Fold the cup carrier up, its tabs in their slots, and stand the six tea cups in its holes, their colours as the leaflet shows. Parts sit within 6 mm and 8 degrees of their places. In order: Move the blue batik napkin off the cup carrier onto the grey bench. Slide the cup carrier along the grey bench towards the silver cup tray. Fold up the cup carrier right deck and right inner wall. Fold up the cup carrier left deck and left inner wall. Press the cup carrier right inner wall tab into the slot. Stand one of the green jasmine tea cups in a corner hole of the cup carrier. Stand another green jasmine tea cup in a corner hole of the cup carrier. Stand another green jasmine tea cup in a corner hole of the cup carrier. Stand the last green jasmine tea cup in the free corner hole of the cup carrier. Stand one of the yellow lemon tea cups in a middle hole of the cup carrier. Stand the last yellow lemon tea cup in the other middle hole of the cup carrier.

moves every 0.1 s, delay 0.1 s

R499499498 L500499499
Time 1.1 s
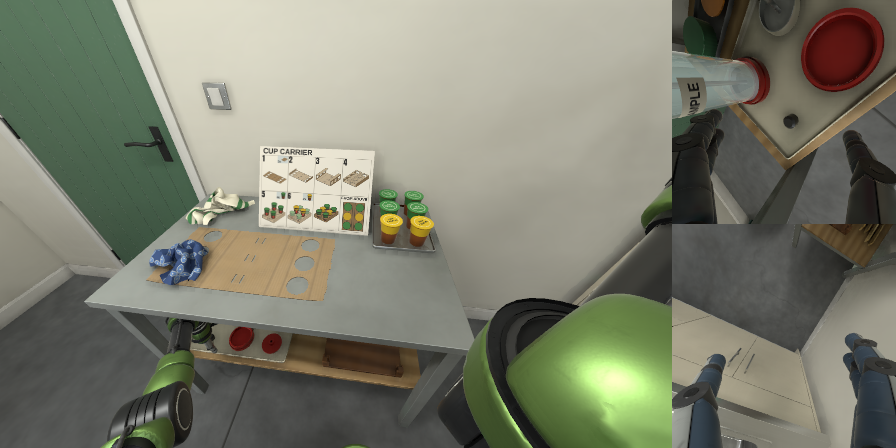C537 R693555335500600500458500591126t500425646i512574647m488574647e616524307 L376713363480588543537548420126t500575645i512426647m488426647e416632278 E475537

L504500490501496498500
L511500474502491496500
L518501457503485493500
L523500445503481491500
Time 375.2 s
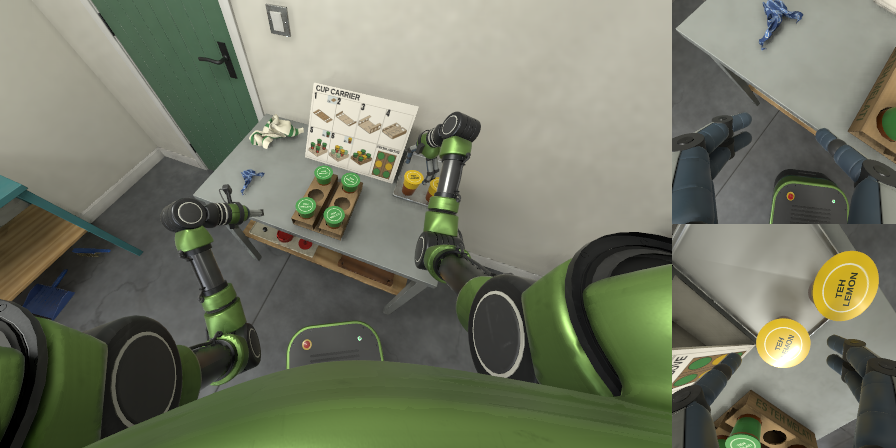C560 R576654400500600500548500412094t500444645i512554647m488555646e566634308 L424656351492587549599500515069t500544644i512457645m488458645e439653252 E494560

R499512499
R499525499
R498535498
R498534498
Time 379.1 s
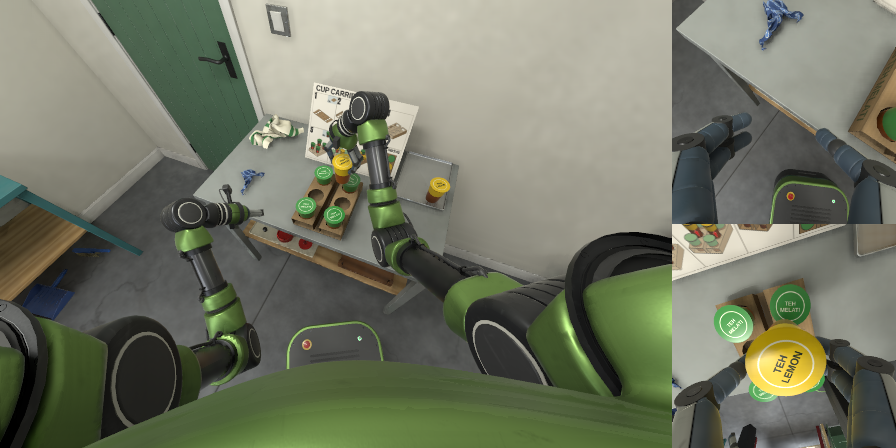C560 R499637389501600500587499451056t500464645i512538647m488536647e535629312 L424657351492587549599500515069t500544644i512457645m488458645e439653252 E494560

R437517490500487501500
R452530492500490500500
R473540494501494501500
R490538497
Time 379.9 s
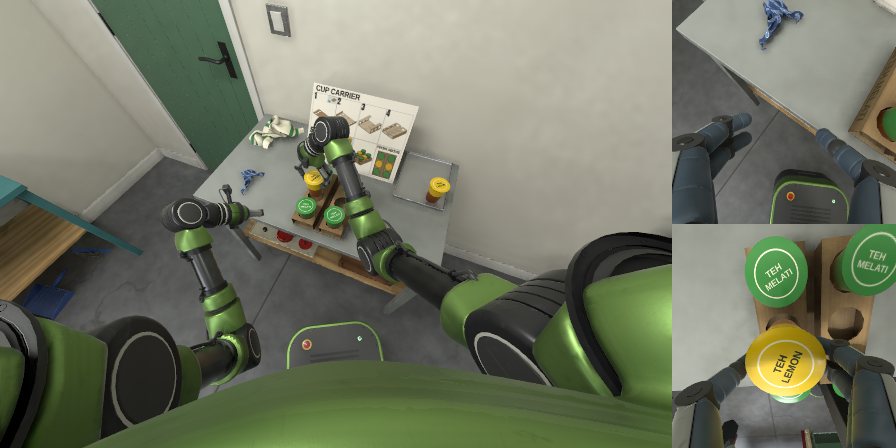C560 R480652386500600500593500463056t500464645i512538647m488536647e529631308 L424656351492587549599500515069t500544644i512457645m488458645e439653252 E494560

hold
R501512499
R501525500
R501533499499500499500
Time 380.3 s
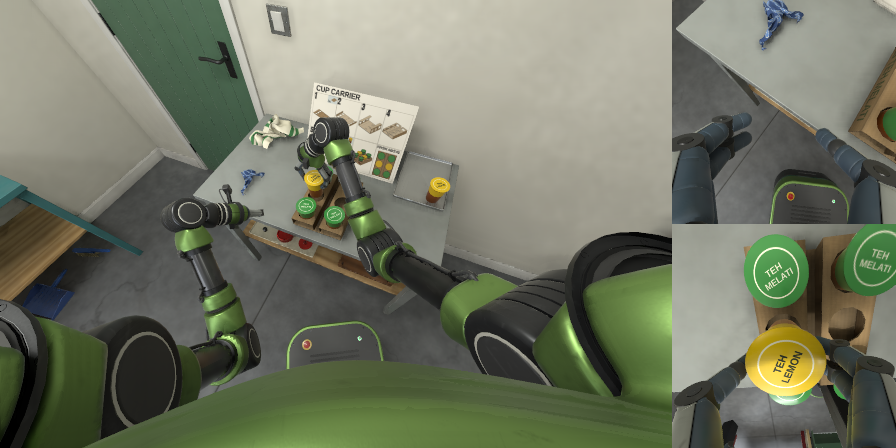C560 R480656387500600500593500464056t500464645i512538647m488536647e529632307 L424657351492587549599500515069t500544644i512457645m488458645e439653252 E494560

R500532500
R500526500
R500520499
R500511499
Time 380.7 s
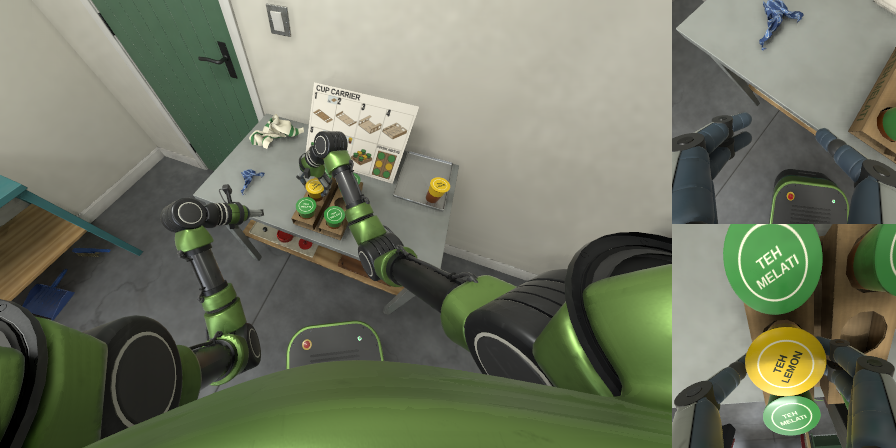C560 R480666387501600499593498464056t500464645i512538647m488536647e530634305 L424657351492587549599500515069t500544644i512457645m488458645e439653252 E494560

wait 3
R501500499t500512498i500489499m500489498
Rt500504500i500496500m500496500
Rt500499500i500501500m500501500
Rt500498500i500502500m500502500
Rt500497500i500503500m500503500
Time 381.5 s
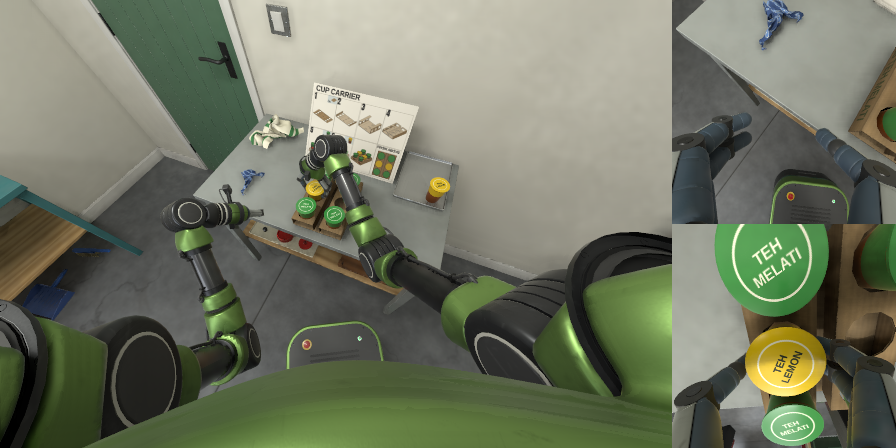C560 R480667387501600499593499464060t500462645i512539647m488538647e530634305 L424657351492587549599500515069t500544644i512457645m488458645e439653252 E494560

Rt500496500i500504500m500504500
Rt500487500i500511500m500511500
Rt500484500i500515500m500515500
Ri500511500
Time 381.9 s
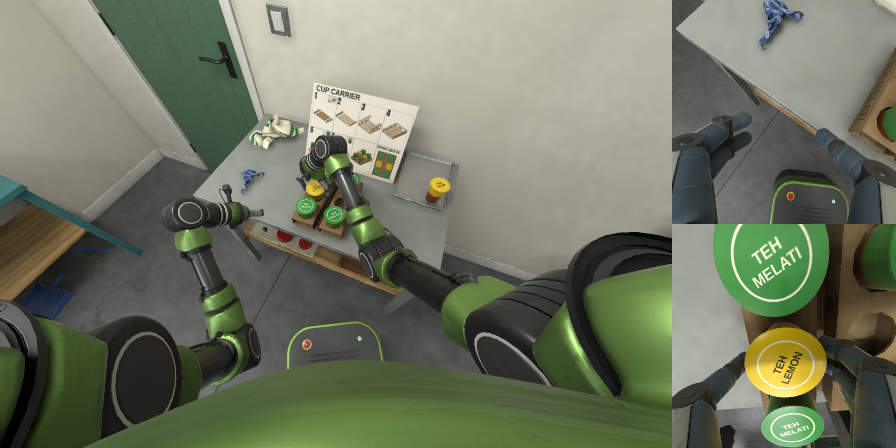C560 R480667387501600499593499464081t500451645i512549647m488548647e530634305 L424657351492587549599500515069t500544644i512457645m488458645e439653252 E494560

hold
hold
hold
R501496499
R501479500
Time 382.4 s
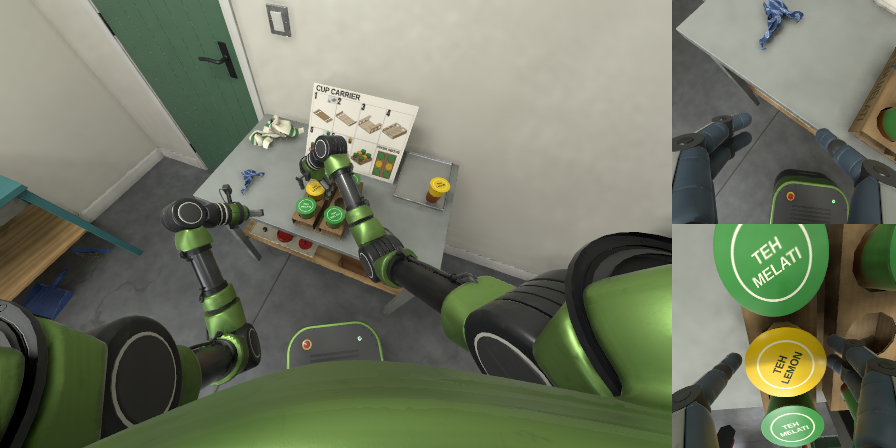C560 R480667387501600499593499464093t500444645i512554647m488554647e530634305 L424657351492587549599500515069t500544644i512457645m488458645e439653252 E494560

R505460501500501500500
R523453502500505500500
R544460501500509500500
R564475501500513500500
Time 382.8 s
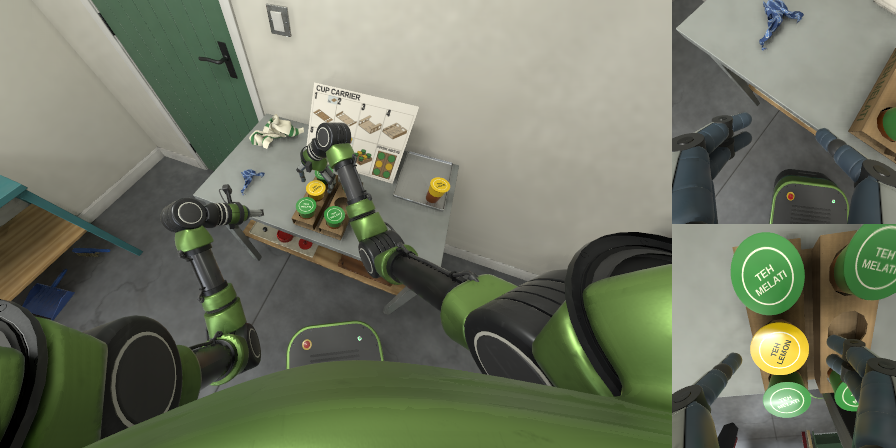C560 R486654387501600499591499459093t500444645i512554647m488554647e532633307 L424657351492587549599500515069t500544644i512457645m488458645e439653252 E494560

R576488501500515500500
R581496502500517500500
R582498502500517500500
R582499502500517499500
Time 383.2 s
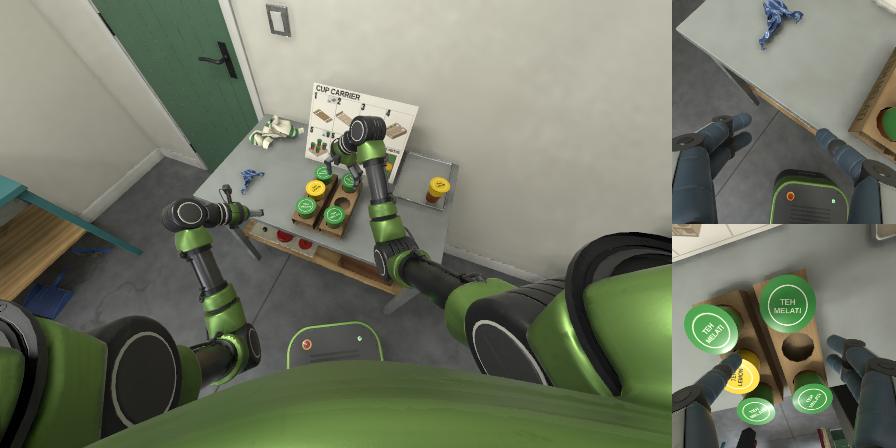C560 R512651388500600500582500443093t500444645i512554647m488554647e542637305 L424656351492587549599500515069t500544644i512457645m488458645e439653252 E494560

R582499502500517499500
R582499501500518499500
R582500501500518500500
R581501501500517500500
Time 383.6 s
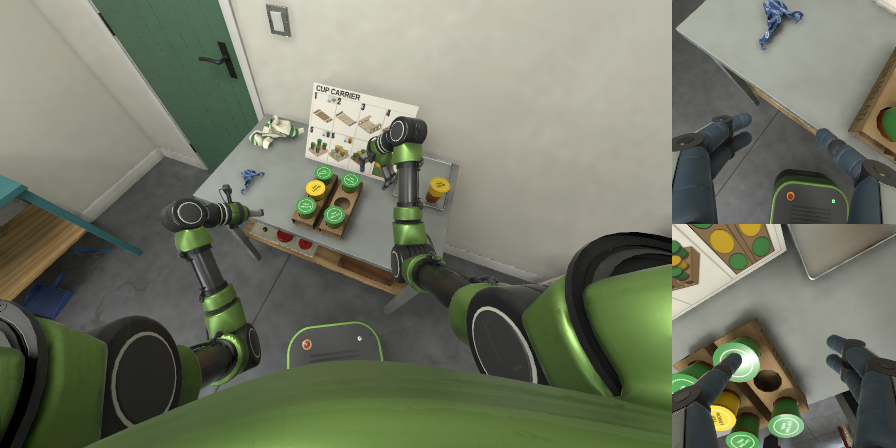C560 R541651389500600499568500427093t500444645i512554647m488554647e553639302 L424656351492587549599500515069t500544644i512457645m488458645e439653252 E494560

R581500501500517500500
R581500502500517499500
R582499502500517499500
R582499502501517499500
